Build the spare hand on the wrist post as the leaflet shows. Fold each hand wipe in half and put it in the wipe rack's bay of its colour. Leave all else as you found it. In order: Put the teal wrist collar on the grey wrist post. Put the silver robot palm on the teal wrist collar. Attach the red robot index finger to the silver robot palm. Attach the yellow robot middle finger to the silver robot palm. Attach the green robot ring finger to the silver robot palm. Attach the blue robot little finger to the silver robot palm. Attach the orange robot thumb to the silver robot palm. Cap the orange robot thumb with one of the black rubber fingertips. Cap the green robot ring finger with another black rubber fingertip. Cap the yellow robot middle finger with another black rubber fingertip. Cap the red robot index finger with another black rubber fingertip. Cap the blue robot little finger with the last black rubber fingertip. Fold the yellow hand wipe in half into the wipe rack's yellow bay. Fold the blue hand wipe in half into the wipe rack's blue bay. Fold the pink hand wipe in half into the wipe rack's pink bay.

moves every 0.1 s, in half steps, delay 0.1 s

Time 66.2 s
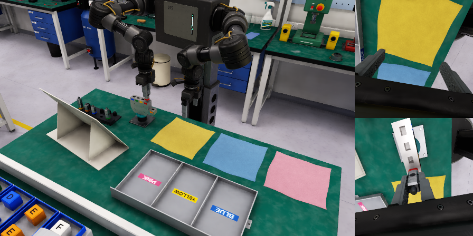C537 R462690556500600500547500588021e411594576 L517692523500600500547500588110e552597481

R500506500
R500504500
hold
hold
R500508502
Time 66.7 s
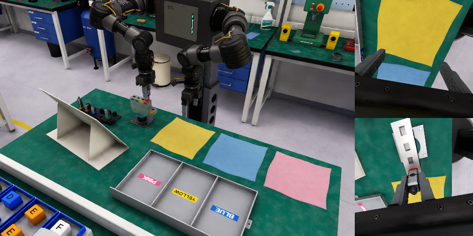C537 R462691556500600500547500588021e411594576 L517692524500600500547500588110e552597481

R500510502
R498514502
R498516500
hold
hold
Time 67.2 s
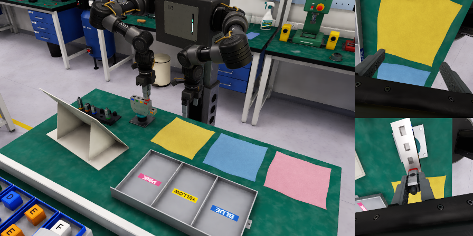C537 R462691556500600500547500588021e412594576 L517691524500600500547500588110e552597481

hold
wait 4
R496512501
R495510503
R496506501
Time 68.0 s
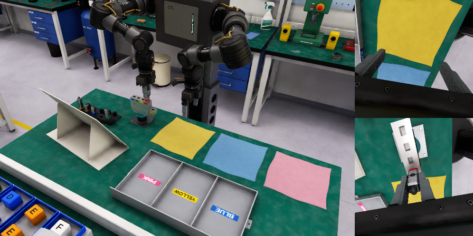C537 R462691556500600500547500588021e411594576 L517692524500600500547500588110e552597481

R498502502
R500500500
R500498500
R500496500
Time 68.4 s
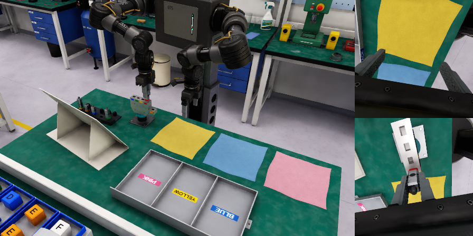C537 R462690556500600500547500588021e411594576 L517691524500600500547500588110e552597481

hold
hold
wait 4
R500504500
R500506502
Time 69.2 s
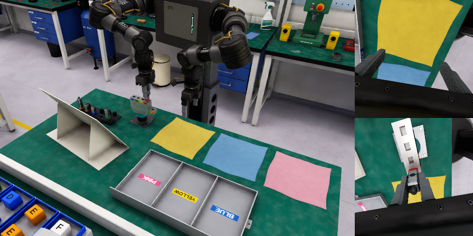C537 R462690556500600500547500588021e411594576 L517691523500600500547500588110e552597481

hold
R500504502500500500517
hold
hold
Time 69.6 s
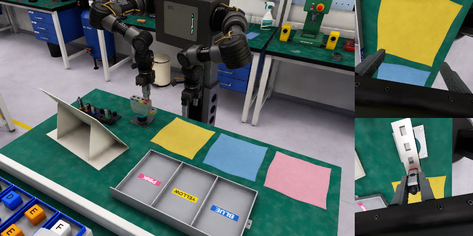C537 R462691556500600500547500588025e411594576 L517691524500600500547500588110e552597481

hold
hold
hold
R500486500
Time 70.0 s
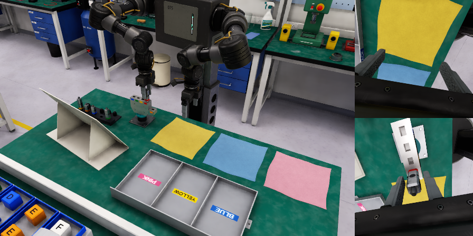C537 R462691556500600500547500588038e411594576 L517691524500600500547500588110e552597481

R500470500e504470501
R502452500
R500438502
R483432505
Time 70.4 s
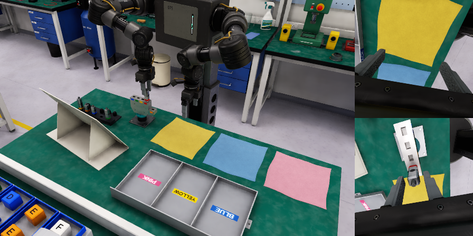C537 R462682556500600500547500588038e411586577 L517692523500600500547500588110e552597481

R464436510
R438466515
R421498518500500500504
R413520519
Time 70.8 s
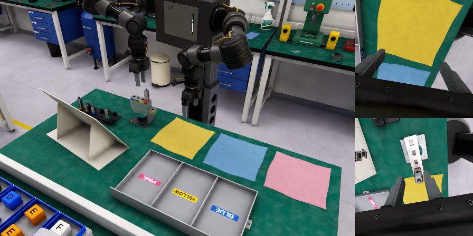C537 R450674559500600500547500588038e401580585 L517691524500600500547500588110e552597481

R411524520e443510555
R411522520
R411520520500500500505
R413522521500500500505
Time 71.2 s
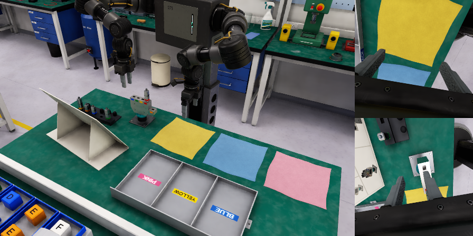C537 R431679563501600500547500588038e389583598 L517692523500600500547500588110e552597481

R411522520500500502505
R411522522500500502497
R411522522e465508557
R411520520
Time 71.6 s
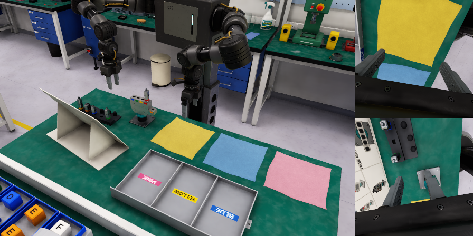C537 R413684567500600500547500588040e380586610 L517691524500600500547500588110e552597481

R415520521
R414520523
R415520521
R413522521
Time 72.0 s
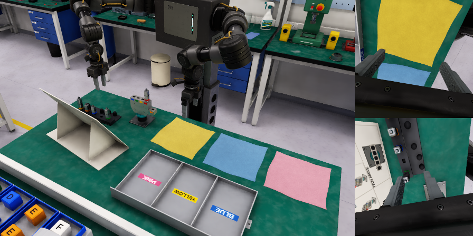C537 R394688571500600500547500588040e375589621 L517691524500600500547500588110e552597481

R411522518500500500504
R411520518e491506527
R413522521
R419532518
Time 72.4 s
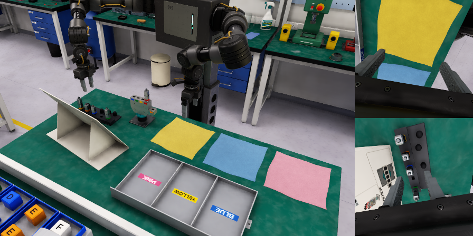C537 R376693575501600500547500588044e373591627 L517692524500600500547500588110e552597481

R428548515
R443566514
R458578509
R477578502
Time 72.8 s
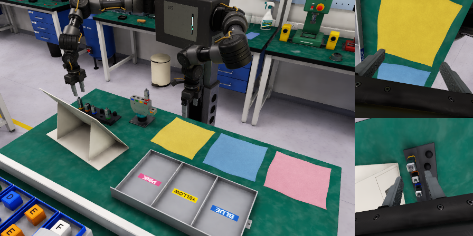C537 R363705578501600500547500588044e372600627 L517691524500600500547500588110e552597481

R492572501500500502503e506560487
R502554498e506548491
R504538501
R502518500500500502495
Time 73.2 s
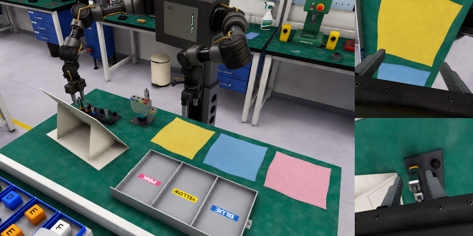C537 R362718578500600500547500588047e374610625 L517692523500600500547500588110e552597481

R500506500
hold
hold
hold
hold
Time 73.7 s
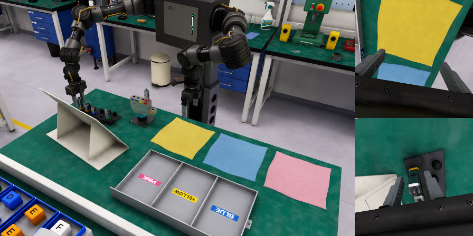C537 R362718578500600500547500588042e374610625 L517692524500600500547500588110e552597481

R500500500500502500460
R500500500500502500460
R502500500500500500472
hold
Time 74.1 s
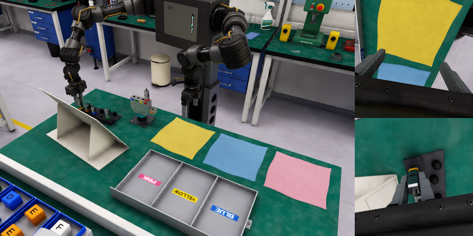C537 R362719578500600500547500588021e374610625 L517691524500600500547500588110e552597481

hold
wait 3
R500488500
R500474500
R500456500
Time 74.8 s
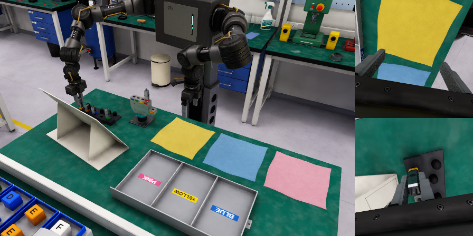C537 R362716578499600500547500588021e374609625 L517692524500600500547500588110e552597481

R502444500
R502432502
R502426500500500498500
R500420500
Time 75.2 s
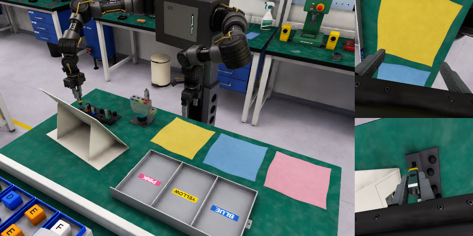C537 R362703578500600500547500588021e372600629 L517692524500600500547500588110e552597481

R500422500
R504422499e500448510
R513424496e500448510
R532432494e503456505
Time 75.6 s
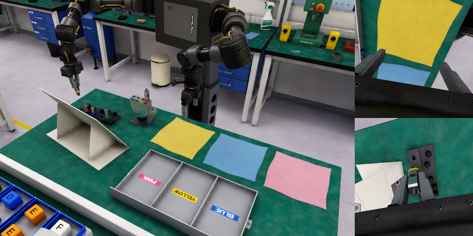C537 R363686578500600500547500588021e371590632 L517691524500600500547500588110e552597481

R549444489
R566464486
R572478483
R576492483
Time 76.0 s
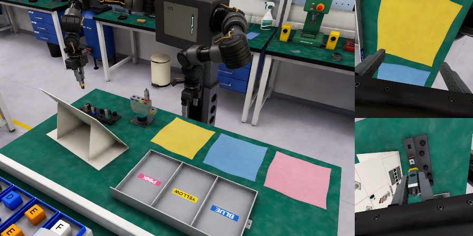C537 R376678575500600500547500588021e372585631 L517691524500600500547500588110e552597481

R579496482
R579498482
R579496482e513494464
R578496484e515492460
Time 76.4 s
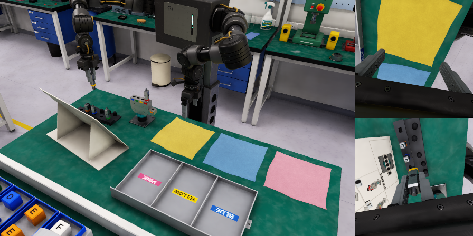C537 R392677571500600500547500588021e374584624 L517692524500600500547500588110e552597481

R578494484
R580496484
R578496486
R578496486
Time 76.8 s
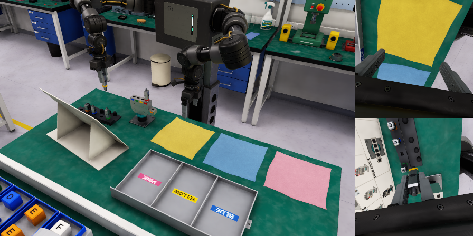C537 R409676568500600500547500588021e378584615 L517691524500600500547500588110e552597481

R576496485e530482447
R576496485e537472442
R578494484e539478442
R578496484e539492444
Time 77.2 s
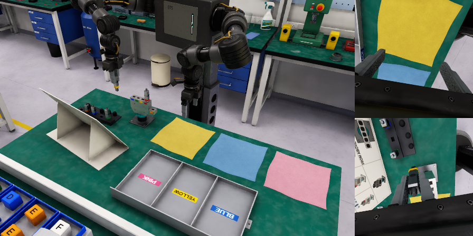C537 R425675565500600500547500588021e386580603 L517691524500600500547500588110e552597481

R576496483e540498446
R578496486e544498447
R578496486e548498448
R578494484e550498448
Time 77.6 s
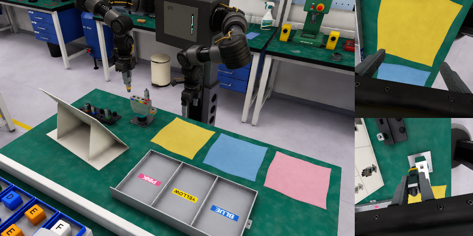C537 R441675562500600500547500588021e395579592 L517692524500600500547500588110e552597481

R576498485e550502448
R561516489e543516455
R542532491e530528467
R521536496e516530481
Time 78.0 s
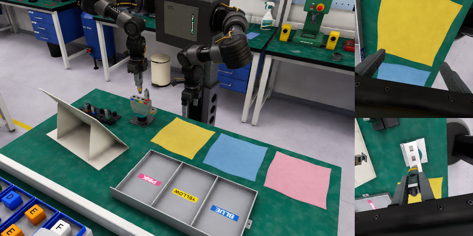C537 R454678559500600500547500588021e404582582 L517692524500600500547500588110e552597481

R506528499
R500516500
hold
hold
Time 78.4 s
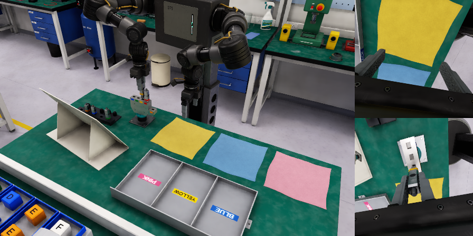C537 R455682559500600500547500588021e405586581 L517691524500600500547500588110e552597481

hold
R500502500
R500504502500498500500
R500506502
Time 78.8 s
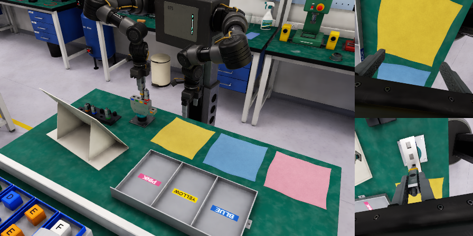C537 R455682559500600500547500588021e405586581 L517692523500600500547500588110e552597481

R500506500
R500508500
R500510500
R500510500
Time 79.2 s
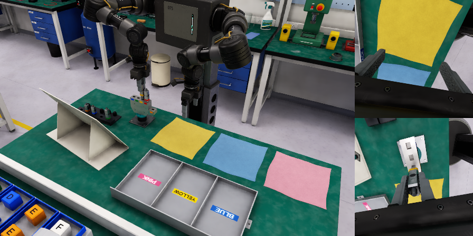C537 R455684559500600500546500589021e405587581 L517692524500600500547500588110e552597481

R500508500
R500508502
R500508502
R500510502
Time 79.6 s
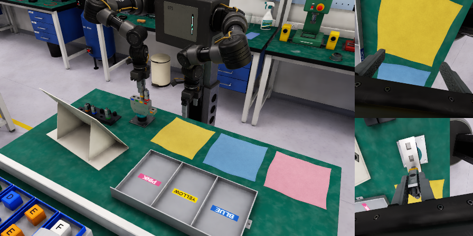C537 R455686559500600500546500589021e405589581 L517692524500600500547500588110e552597481

R500510500
R500508500
R500508500
R500508500
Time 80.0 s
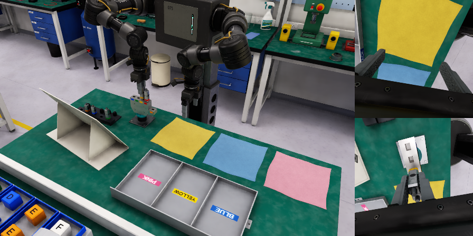C537 R455688559500600500546500589021e405591580 L517692523500600500547500588110e552597481

R500508500
R502508500
R502508500
R502508500
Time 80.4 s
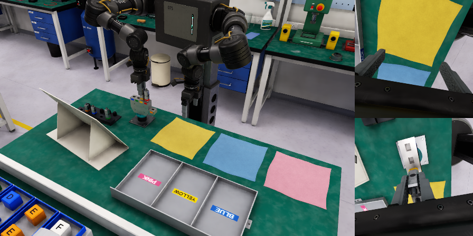C537 R455689559500600500546500589021e406592580 L517691524500600500547500588110e552597481

hold
R500500500500500500500
hold
hold
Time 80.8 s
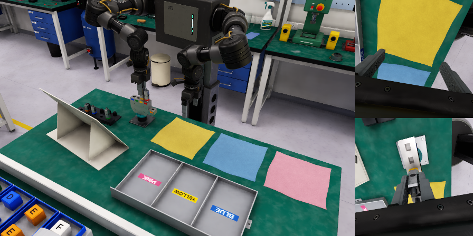C537 R455689559500600500546500589021e406592580 L517692523500600500547500588110e552597481

hold
R500500500
hold
R500500500500500500517
hold
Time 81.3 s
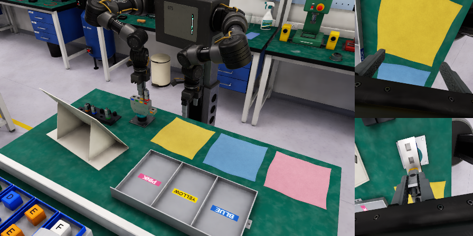C537 R455689559500600500546500589021e406592580 L517691524500600500547500588110e552597481

hold
hold
R500500500
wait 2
R500488500
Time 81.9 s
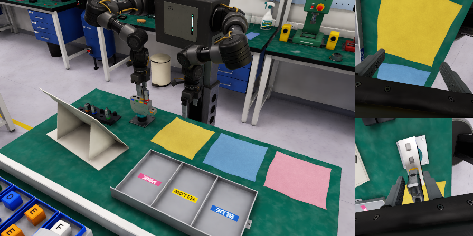C537 R455689559500600500546500589038e406592580 L517691524500600500547500588110e552597481

R500474500
R500456500
R498442500
R488434500
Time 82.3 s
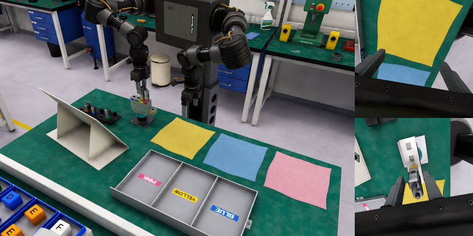C537 R455682559500600500546500589038e405585581 L517692523500600500547500588110e552597481

R472440499
R450474495
R432514494
R424538492e459522533
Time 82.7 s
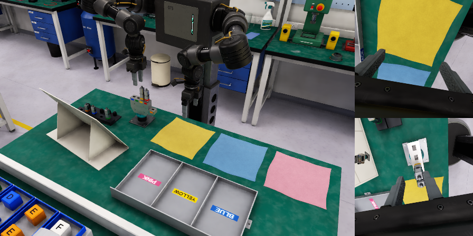C537 R448674558499600500546500589038e399581588 L517691524500600500547500588110e552597481

R424542492500500500504
R425542490
R428542491
R426542493
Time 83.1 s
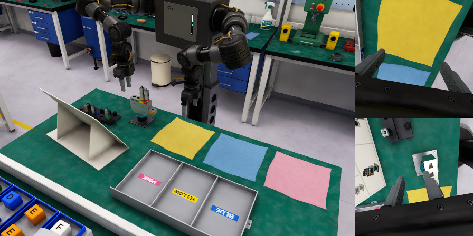C537 R432683556500600500546500589042e392587594 L517692523500600500547500588110e552597481

R426542493
R426542493
R428546495
R438556495
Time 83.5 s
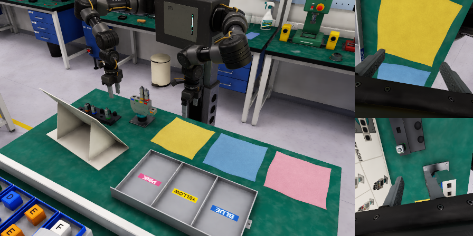C537 R416692555500600500546500589042e387593599 L517691524500600500547500588110e552597481

R449566499500502500500e493540507
R467574500e500546500 Le498500500
R482578501e505552497
R492574501e507552495
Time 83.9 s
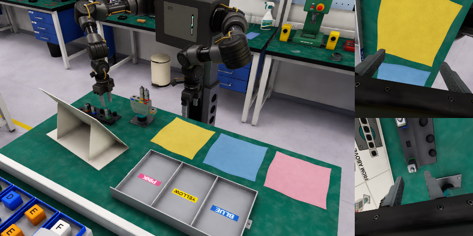C537 R407706554500600501547499588042e387603599 L517691524500600500547500588110e552597481

R498566500e509548494
R500550500e509536496
R500534500e507524497
R500518500e504512499
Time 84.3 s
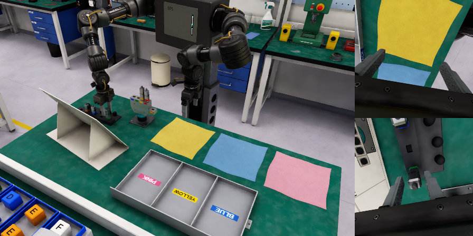C537 R406719554500600501547499588042e388611598 L517691523500600500547500588110e552597481

hold
hold
hold
hold
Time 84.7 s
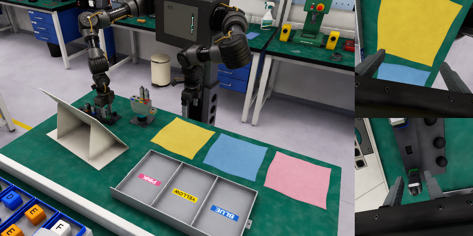C537 R406720554500600500547500588042e389612598 L517692524500600500547500588110e552597481

hold
R500500500500500500460
R500500500500500500460
R502500500500500500462
hold
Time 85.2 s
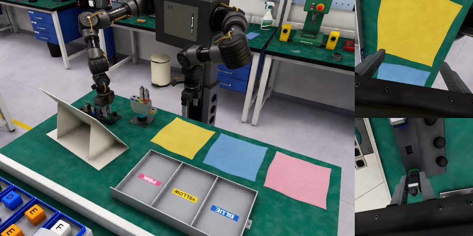C537 R406720554500600500547500588021e389612598 L517691524500600500547500588110e552597481

hold
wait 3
R500488502
R500474502
R500458500
